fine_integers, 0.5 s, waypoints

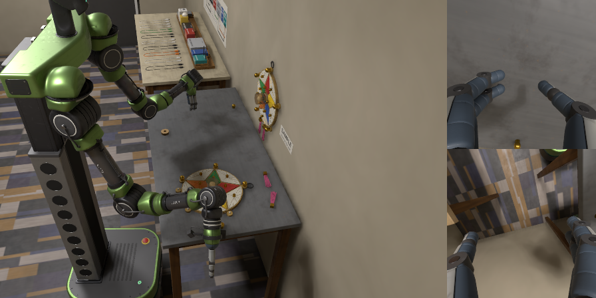R 520 -449 973, 0 0 -100, 0 100 0, 126, tips 0 -75 146, 12 74 147, -12 74 147. L 419 646 885, -1 0 -100, -32 95 1, 49, tips 0 33 145, 12 -33 147, -12 -32 146. Base. Camera 487 -1216 2110, 6 76 -64, 100 -4 4
52025,-44919,97285,-71,-31373,-10,12610,0,-7490,14557,1152,7367,14672,-1151,7368,14672,41949,64597,88496,5038,-30956,-74,4867,0,3349,14539,1152,-3252,14679,-1151,-3204,14642,0,0,0

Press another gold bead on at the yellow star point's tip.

52030,-44901,97290,-70,-31371,-33,12610,0,-7483,14560,1152,7360,14675,-1152,7360,14675,42093,65222,88501,5351,-30886,-48,4928,0,3373,14543,1152,-3305,14682,-1151,-3233,14646,0,-1,-2
